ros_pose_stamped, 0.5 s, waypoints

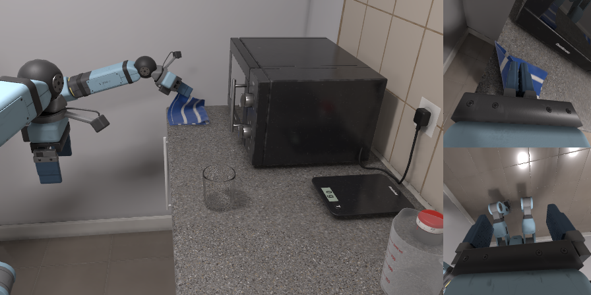R 573 -139 186, 0 0 -100, 0 -100 0, 94. L 880 522 78, 84 0 -54, 19 -94 29, 3. Camera 788 -878 617, 14 87 -48, 99 -14 3
right_pose: {position: {x: 0.5728, y: -0.1394, z: 0.1857}, orientation: {x: 1.000, y: -0.001, z: 0.000, w: 0.000}}
right_gripper: {position: 0.0940}
left_pose: {position: {x: 0.8797, y: 0.5220, z: 0.0778}, orientation: {x: 0.865, y: 0.157, z: 0.470, w: 0.083}}
left_gripper: {position: 0.0030}

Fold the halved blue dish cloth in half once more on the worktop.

right_pose: {position: {x: 0.5727, y: -0.1396, z: 0.1857}, orientation: {x: 1.000, y: -0.001, z: 0.000, w: 0.000}}
left_pose: {position: {x: 0.8847, y: 0.4328, z: 0.0680}, orientation: {x: 0.822, y: -0.313, z: 0.444, w: -0.170}}
left_gripper: {position: 0.0050}
